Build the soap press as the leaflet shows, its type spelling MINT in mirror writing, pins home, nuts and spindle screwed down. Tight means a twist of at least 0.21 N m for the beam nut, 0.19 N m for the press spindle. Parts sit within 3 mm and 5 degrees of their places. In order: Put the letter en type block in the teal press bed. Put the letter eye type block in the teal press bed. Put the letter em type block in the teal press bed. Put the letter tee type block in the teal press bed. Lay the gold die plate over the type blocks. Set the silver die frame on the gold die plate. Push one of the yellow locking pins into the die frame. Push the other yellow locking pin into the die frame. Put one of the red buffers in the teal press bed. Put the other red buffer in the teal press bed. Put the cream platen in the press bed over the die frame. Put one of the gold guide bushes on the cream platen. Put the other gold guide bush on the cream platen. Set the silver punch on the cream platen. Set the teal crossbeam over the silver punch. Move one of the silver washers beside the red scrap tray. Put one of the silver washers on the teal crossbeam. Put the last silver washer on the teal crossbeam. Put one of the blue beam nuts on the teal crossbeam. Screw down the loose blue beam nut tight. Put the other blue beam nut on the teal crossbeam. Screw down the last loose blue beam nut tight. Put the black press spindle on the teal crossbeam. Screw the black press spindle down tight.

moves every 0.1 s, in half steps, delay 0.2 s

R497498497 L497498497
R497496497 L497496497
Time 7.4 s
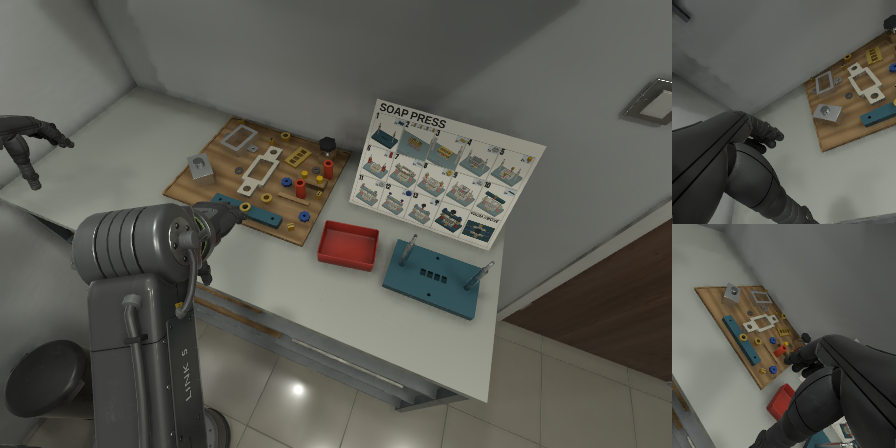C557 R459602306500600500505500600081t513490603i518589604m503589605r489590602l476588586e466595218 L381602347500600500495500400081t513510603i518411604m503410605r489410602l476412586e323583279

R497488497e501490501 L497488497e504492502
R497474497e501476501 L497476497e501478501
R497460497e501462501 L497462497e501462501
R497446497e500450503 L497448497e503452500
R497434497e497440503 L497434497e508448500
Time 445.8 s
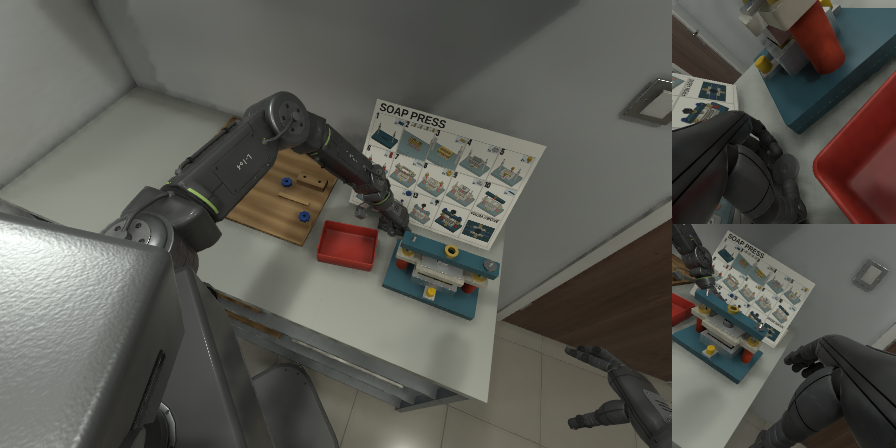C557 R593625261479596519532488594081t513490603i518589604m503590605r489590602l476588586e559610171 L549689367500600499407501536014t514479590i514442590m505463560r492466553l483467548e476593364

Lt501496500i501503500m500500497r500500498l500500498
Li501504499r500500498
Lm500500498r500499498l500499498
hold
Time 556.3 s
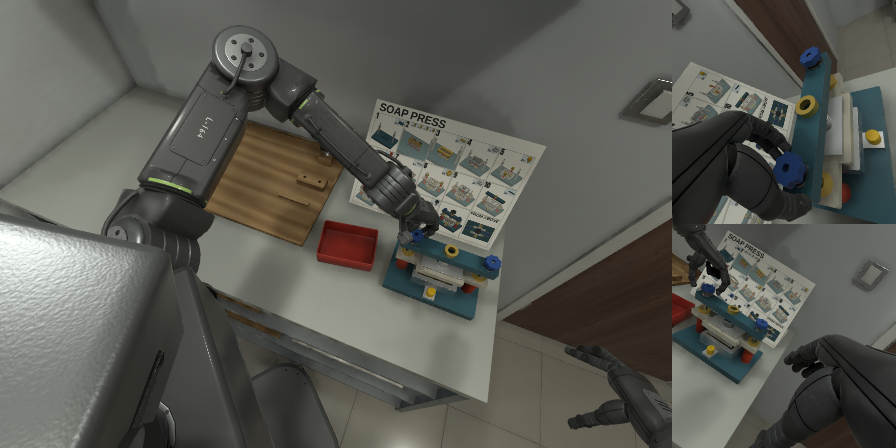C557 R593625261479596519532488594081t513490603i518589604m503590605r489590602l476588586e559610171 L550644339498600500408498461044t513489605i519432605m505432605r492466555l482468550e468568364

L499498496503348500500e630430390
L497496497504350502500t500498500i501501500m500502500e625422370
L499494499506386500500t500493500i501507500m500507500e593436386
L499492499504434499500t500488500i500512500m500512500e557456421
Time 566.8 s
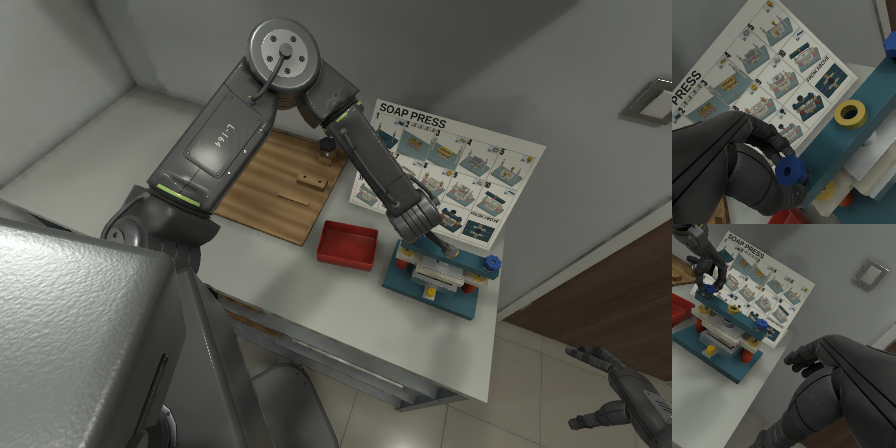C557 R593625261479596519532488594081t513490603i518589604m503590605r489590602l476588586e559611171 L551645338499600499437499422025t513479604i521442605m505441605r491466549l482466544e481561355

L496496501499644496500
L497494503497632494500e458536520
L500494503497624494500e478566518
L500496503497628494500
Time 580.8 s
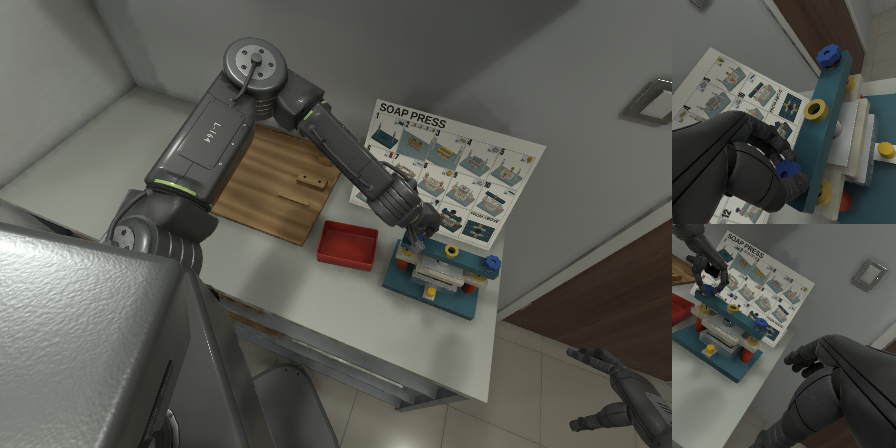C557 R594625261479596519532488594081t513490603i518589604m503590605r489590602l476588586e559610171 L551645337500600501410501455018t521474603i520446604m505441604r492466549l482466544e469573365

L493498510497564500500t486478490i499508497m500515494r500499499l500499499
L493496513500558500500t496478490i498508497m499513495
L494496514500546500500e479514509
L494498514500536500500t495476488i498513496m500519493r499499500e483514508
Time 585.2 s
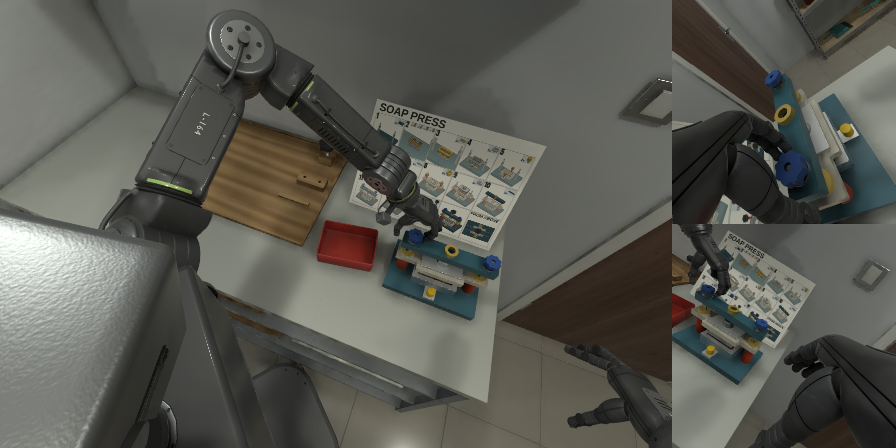C557 R593625261479596519532488594081t513490603i518589604m503590605r489590602l476588586e559610171 L550646339498600500401498510051t515496604i519432605m505432605r492466555l482467549e466563362

L504494510503346494500e590518467
L503496503504346496500e616474433
L500498497504346499500e631440400
L497498497506346500500e632426374
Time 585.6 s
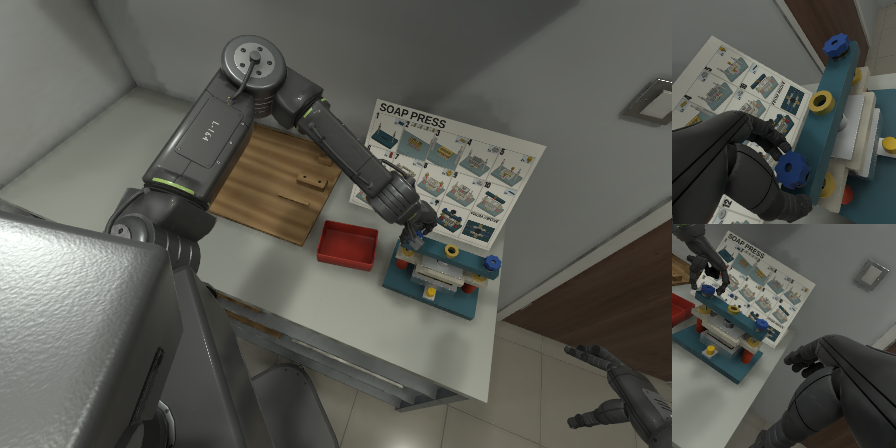C557 R593625262479596519532489594081t513490603i518589604m503590605r489590602l476588586e559611171 L550646339499600499419498441045t513489604i519432605m505432605r492466555l482467549e472572363

L497496500506368500500t499496500i500505500m500505500e610434378
L498496504t499490500i500511500m500511500e573452408
L498496504503470500500t500489500i500512500m500512500e534468448
L497498506500524500500t500489500i500510500m500510500
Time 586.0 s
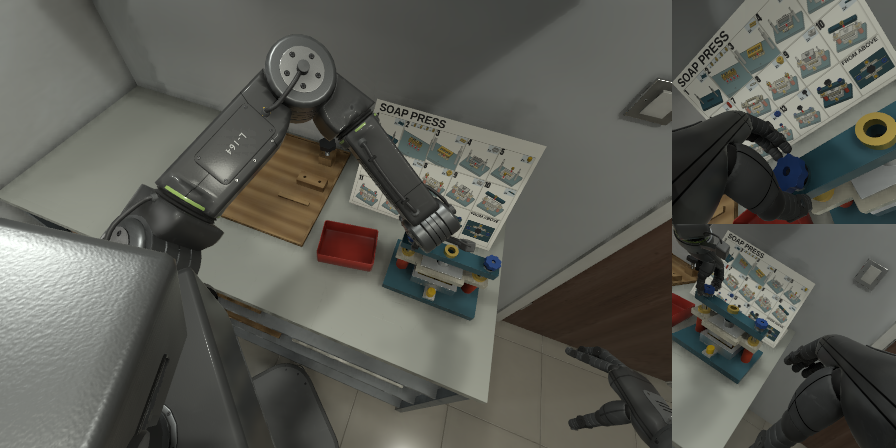C557 R593625261479596519532488594081t513490603i518589604m503590605r489590602l476588586e559611171 L550646339500600499486499401043t513489605i519433605m505433605r492466555l482467549e490562348

L496500507500560500500t501494499i500500499m500500499
L494500506500582500500t502481495i499504498m500504497r500500498l501500499e451498544
L496502504501590501500t503467488i499510496m500510494l501500498e436526569
L496500504500594500500t502466487i499513496m499511495r500500498e423552587
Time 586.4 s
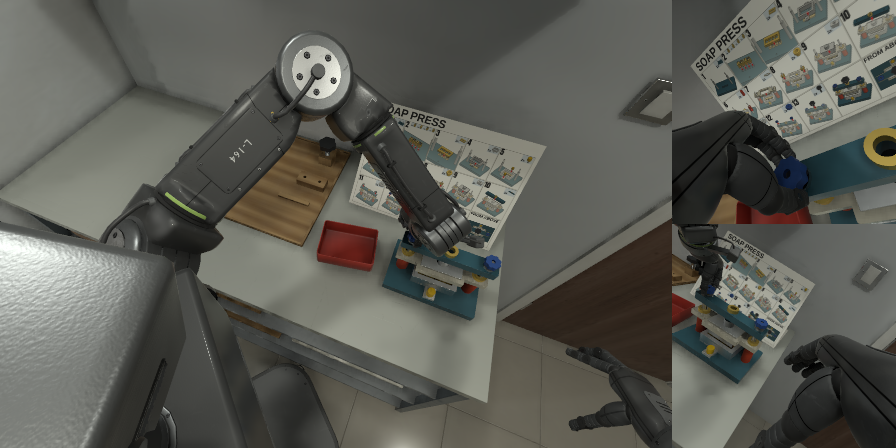C557 R593625261479596519532488594081t513490603i518589604m503590605r489590602l476588586e559610171 L551646339500600500489500401028t513485605i520444605m505444606r492466555l482467549e493557343

L496500507500594500500t500465485i498517494m499514494r500500498l500500498e413566591
L496500507499594499500t497466486m500514495r500500498l500500498e409576587
L497500506500594497500t494467486i498518494r500500498e408582577
L497500506500596497500t490467486m501510496r500500498l500499498e411572563
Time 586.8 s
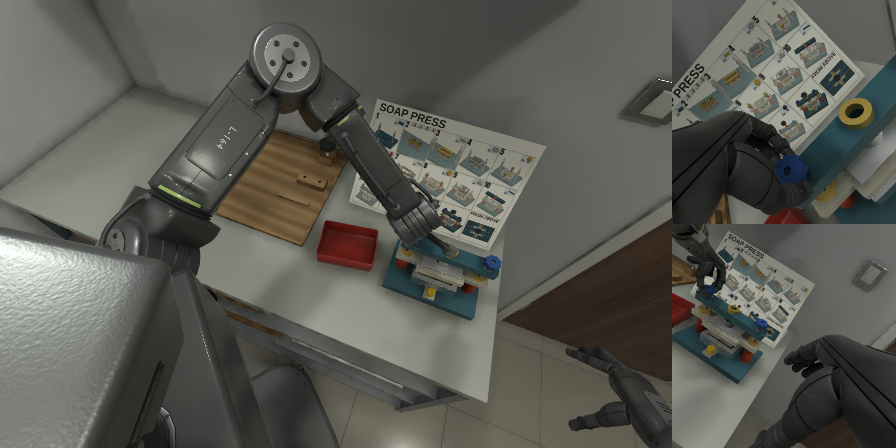C557 R593625261479596519532488594081t513490603i518589604m503590605r489590602l476588586e559611171 L550646339499600500444500417023t520481604i519443605m504446603r492466553l482467547e482562354

L497500503501588499500
L499500499500482500500t486467486r500500498l500499498e519488488
Lt484467486r500500498
Lt482468486l500499498
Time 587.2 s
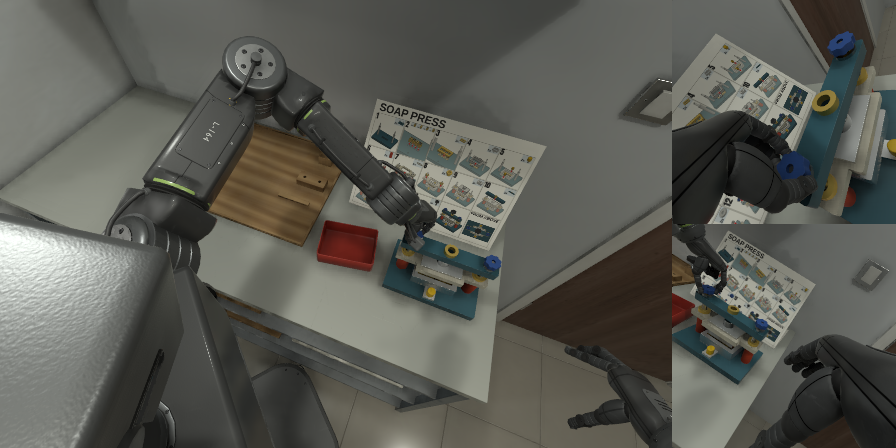C557 R593625261479596519532488594081t513490603i518589604m503590605r489590602l476588586e559611171 L550646340500600500412500453021t526479604i519443605m504448603r492466550l482466545e469573365

hold
Lt487467486m501514494r500499499
L496500504t493477492i500512496m500509496
L496498504t498494499i500503499m500502499r500500501e498508504
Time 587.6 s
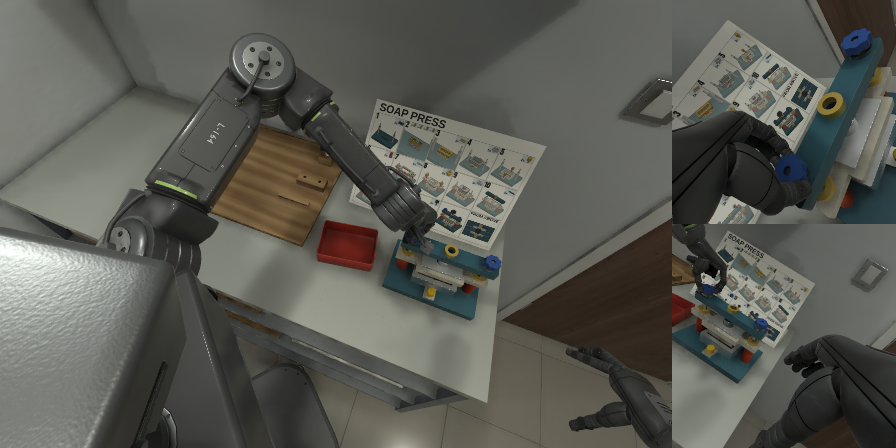C557 R594625261479596519532488594081t513490603i518589604m503590605r489590602l476588586e559611171 L551646339500600500423500436024t519480604i519443605m504445604r492466548l482465543e474569362

Lt501500500i500499500m499499500r500501501l500500501e496514507
L497496503t500501500i499498500m500499500
L496494501t499501500i499498500m500498500e496516507
L497486500500502500500t498501499i499497500m500497500
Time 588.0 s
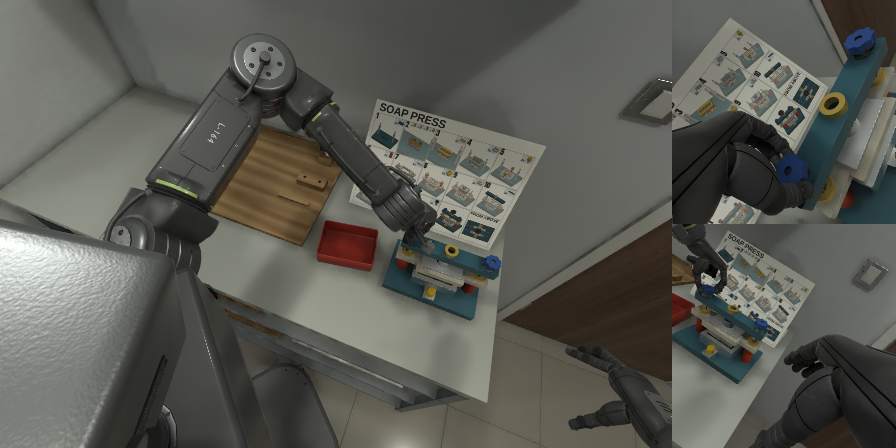C557 R593625261479596519532488594081t513490603i518589604m503590605r489590602l476588586e559610171 L551646339500600500423500436026t521482604i519442605m504444604r492466548l482465543e474570362

L497482500t496506499i500493500m500493500r500500501l500501501
L499478499t494507500i501492501m500491501r500500502l501502503
L499478499t494505500i501495500m501493501r500499504l500501503
Lt496501501m501496501r500500503
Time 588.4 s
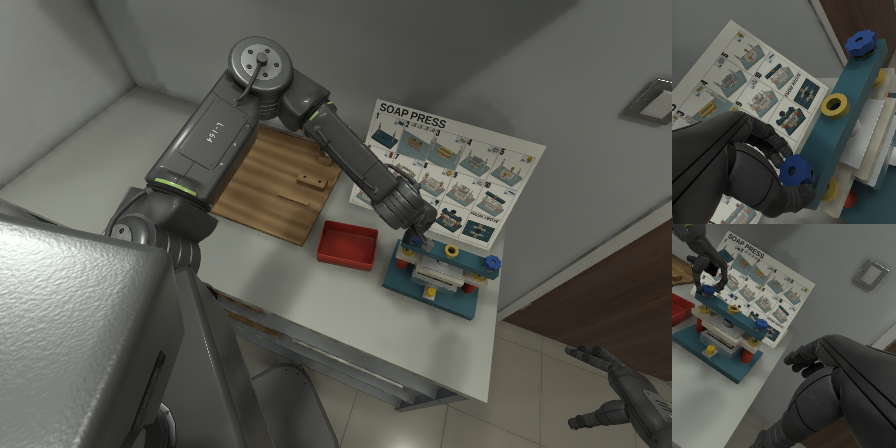C557 R593625261479596519532488594081t513490603i518589604m503590605r489590602l476588586e559610171 L550645340500600500423499436034t519485604i518438605m504441604r492466549l482465544e473571363

L497490500r500500503l500500501
Lt499499500m500499500l500500501
Lt499499500r500500503l501501503
hold
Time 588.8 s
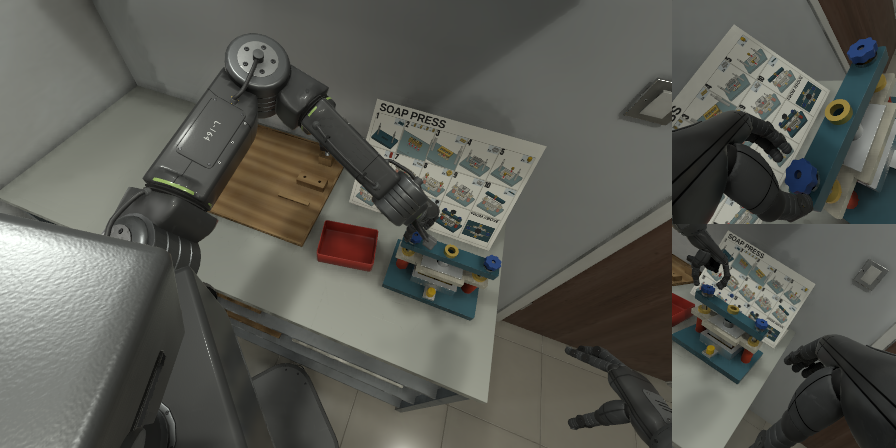C557 R593625261479596519532488594081t513490603i518589604m503590605r489590602l476588586e559610171 L551642340499600500423499437044t514490605i519433605m505434605r492466553l482466547e472570363

hold
hold
hold
L499500499
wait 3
L488496517500498500500
L476492539500496500500
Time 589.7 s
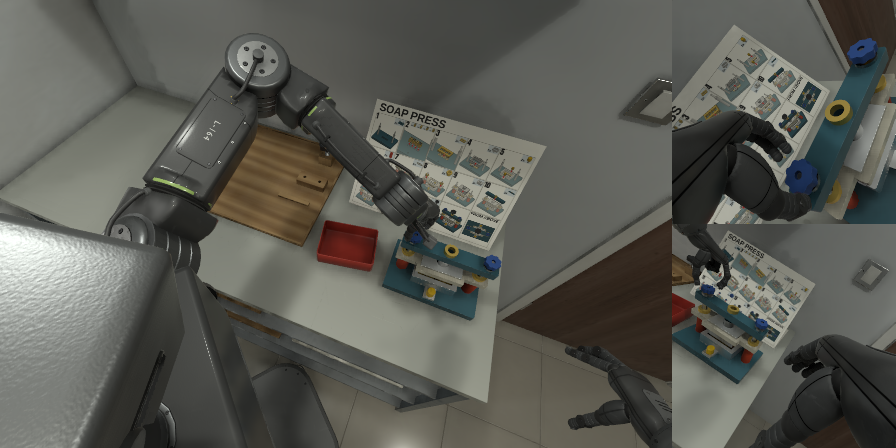C557 R593625261479596519532488594081t513490603i518589604m503590605r489590602l476588586e559610171 L551642340499600500423499437043t513489605i519433605m505433605r492466556l482467550e472570363

L459494573500490500500
L443498596500488500500
L431506616500484500500e402536533
L423512623501480499500t500503500i501497500m500497500
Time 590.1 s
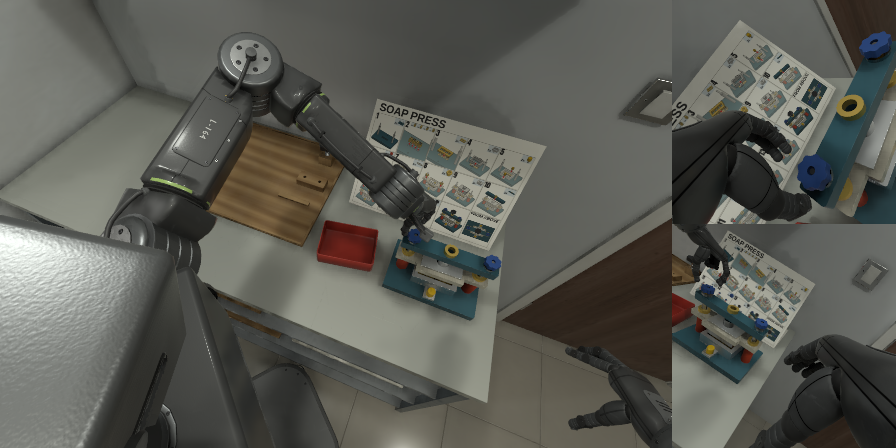C557 R593625261479596519532488594081t513490603i518589604m503590605r489590602l476588586e559610171 L548641344499600500424499435043t513489605i519433605m505433605r492466556l482467550e468571365

L418520625501474499500t500508500i501491500m500491500
L415524625501470499500t500510500i500489500m500489500e403554517
L412530622501466501500t500508500e413548511
L412534622501464501500i500497500e422542505
